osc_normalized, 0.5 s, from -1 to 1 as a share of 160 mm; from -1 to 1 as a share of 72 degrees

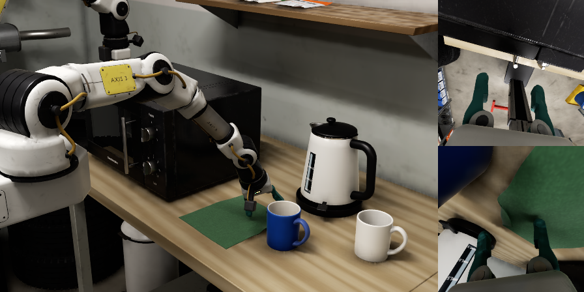R 644 -138 902, 44 3 -90, -72 61 -34, 72. L 467 255 1184, 0 0 -100, 0 -100 0, 72. Camera -245 -1017 1552, 60 71 -36, 77 -64 0

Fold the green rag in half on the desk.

[-0.025, 0.057, 0.123, -0.073, 0.014, 0.128, -1.00, 0.001, -0.003, 0.000, 0.000, 0.000, 0.000, -1.00]
